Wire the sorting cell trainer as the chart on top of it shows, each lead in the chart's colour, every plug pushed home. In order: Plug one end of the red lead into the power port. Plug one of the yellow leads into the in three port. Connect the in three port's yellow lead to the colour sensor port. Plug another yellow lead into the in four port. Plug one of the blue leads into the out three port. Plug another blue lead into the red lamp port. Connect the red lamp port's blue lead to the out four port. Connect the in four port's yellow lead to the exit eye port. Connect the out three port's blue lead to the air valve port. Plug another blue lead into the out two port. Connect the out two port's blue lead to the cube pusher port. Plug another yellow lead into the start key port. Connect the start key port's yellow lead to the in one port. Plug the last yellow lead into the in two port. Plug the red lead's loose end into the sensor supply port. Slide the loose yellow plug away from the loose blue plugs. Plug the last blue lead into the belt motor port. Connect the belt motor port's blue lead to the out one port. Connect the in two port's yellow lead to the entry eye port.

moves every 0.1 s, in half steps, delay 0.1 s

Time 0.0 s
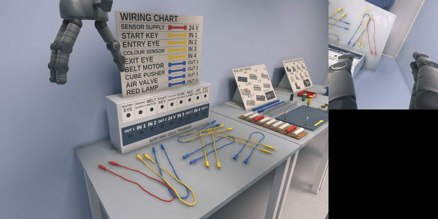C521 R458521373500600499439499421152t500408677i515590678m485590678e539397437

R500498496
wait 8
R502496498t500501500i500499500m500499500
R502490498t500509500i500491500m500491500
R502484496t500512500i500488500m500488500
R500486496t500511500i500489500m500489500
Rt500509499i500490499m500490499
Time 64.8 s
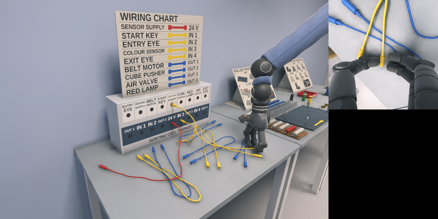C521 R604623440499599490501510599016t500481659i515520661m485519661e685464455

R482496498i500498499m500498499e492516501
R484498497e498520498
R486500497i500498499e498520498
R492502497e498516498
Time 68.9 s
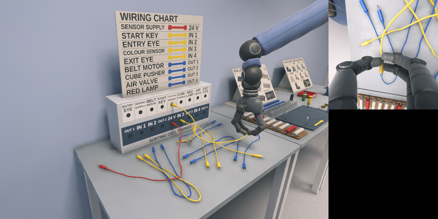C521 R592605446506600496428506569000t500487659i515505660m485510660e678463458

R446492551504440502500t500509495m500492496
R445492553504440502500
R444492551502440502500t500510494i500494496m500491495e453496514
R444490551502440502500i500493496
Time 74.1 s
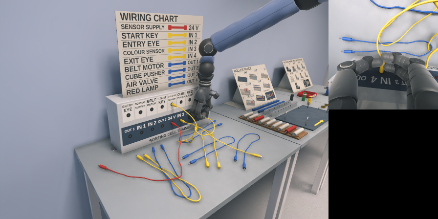C521 R552605490497600503424500435000t500489659i515503659m485511661e645463465

R498494502t500493500i500513501m500505499
R498492500t500492500i500515501m500507499
R500486498500500500500t500491501i500513502m500507500
R505474493500498500500t500493501i500505500m500504500
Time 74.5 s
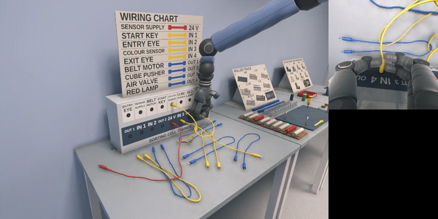C521 R552605490497600503424500435009t500484658i515515660m485516660e646462465

R511466483498494500500t500497500i500501500m500501500
R510456461498488500500t500501500e520478500
R505450441498482500500t500498500i500503500m500504500
R495446420496474502500t500493500i500509500m500509500
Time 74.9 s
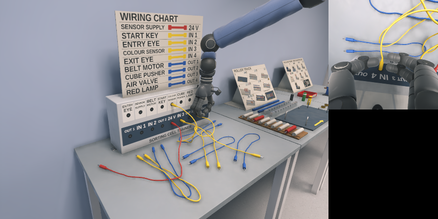C521 R553598485496600502428499430016t500480659i515518660m485518660e651458465

R483448405494470503500t500492500i500508500m500508500
R470448394494466501500
R462452395494466501500e472482505
R458464395492466499500
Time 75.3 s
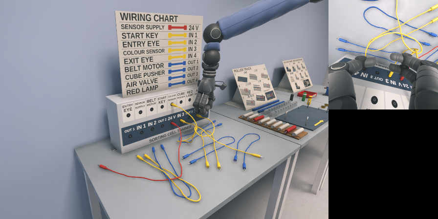C521 R549587466494600499445496416031t500472659i515526660m485526660e651454465

R460482395492466499500
R460508395492466501500
R463532399492466501500
R465554403492466499500e430528502
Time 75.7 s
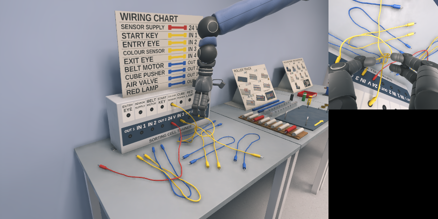C521 R541586445495600493467492406032t500472659i515526660m485526660e641456465

R463566407494468499500e420536499
R466570413494468499500e425540497
R471570420494470501500e429546492
R478564438496476500500e441542491
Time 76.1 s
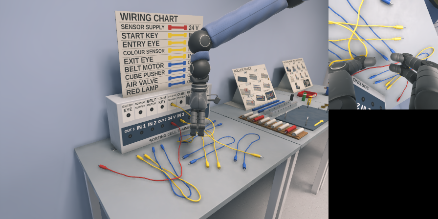C521 R534600426499599488490488401032t500472659i515526660m485526660e623464465

R484554455498482500500e457538492
R492536475498488502500e477526494
R497520488
R501508494
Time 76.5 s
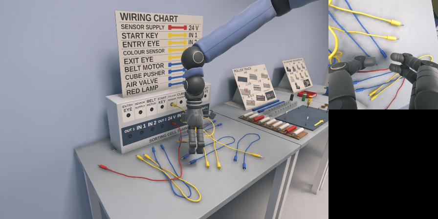C521 R531611418501599486502486401032t500472659i515526660m485526660e617469463

R502502496500500500500
hold
hold
hold
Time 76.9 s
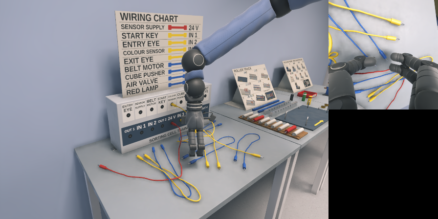C521 R531612418501599486502486401032t500472659i515526660m485526660e617469463

R504504498506500499500t500503500i500499500m500499500
R510514497512500501500t500505499i500497499m500498499
R516524495520498500500t500502500i500499500m500499500
R519530492526498502500t500503499i500498499m500498499
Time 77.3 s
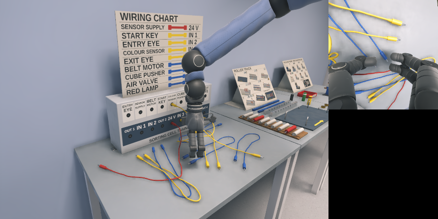C521 R533614418500600491502491400028t500475658i515525660m485525660e615471463

R513530493522498502500t500499500i500500501m500499500
R509528493516498501500
R506522497t500498501m500500501
R502518498
